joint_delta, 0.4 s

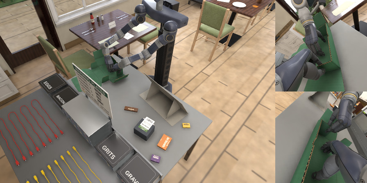R joints 35 49 -66 69 75 -72 -59, 532 -107 796, 2 1 -100, 21 98 1, 81, tips 15 -2 124, 21 96 125, 4 91 125, -13 97 122, -28 97 106. L joints -37 44 49 74 8 -98 -77, 527 22 831, 0 -5 -100, -28 96 -5, 0, tips 14 -39 124, 17 -51 125, 6 -45 63, -10 -43 56, -22 -42 50. Torso joints 552. Base. Camera 1173 1198 2035, -40 -53 -75, -80 60 0

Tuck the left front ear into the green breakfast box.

R498493495484497504490484t502514501i500500500m500491501r500499500l500500500 L515521495472490509493501t500506500i499494500m500500500r500500500l501500500 T499 B500500500
